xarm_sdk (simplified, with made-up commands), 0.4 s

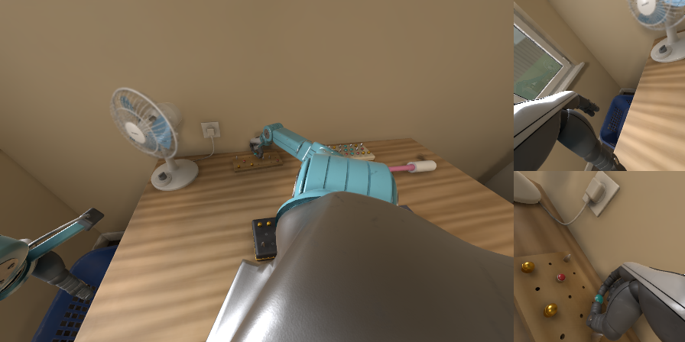R 403 -750 21, 5 -4 -100, 80 -59 6, 5, tips 18 32 106, 18 60 108, 7 43 69. L 471 -43 225, 0 0 -100, -100 0 0, 96, tips 15 12 123, 21 -106 124, 4 -106 125. Base. Head -68 42. Camera 123 -78 563, 28 -69 -67, -93 -38 0
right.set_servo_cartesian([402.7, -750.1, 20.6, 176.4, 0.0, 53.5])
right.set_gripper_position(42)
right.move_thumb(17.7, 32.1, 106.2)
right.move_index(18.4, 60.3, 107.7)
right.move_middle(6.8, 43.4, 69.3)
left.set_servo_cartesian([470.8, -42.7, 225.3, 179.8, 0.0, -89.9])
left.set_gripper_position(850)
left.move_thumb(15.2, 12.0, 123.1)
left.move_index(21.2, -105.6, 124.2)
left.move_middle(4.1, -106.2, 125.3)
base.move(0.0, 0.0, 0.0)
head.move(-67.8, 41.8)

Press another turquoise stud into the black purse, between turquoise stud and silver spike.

right.set_servo_cartesian([393.6, -740.3, 74.5, 176.8, -0.3, 60.1])
right.set_gripper_position(0)
right.move_thumb(17.8, 36.7, 104.5)
right.move_index(19.4, 54.6, 105.3)
right.move_middle(6.8, 43.4, 64.5)
left.set_servo_cartesian([470.7, -42.6, 225.3, 179.7, 0.0, -89.9])
base.move(0.0, 0.3, 0.0)
head.move(-67.6, 41.9)
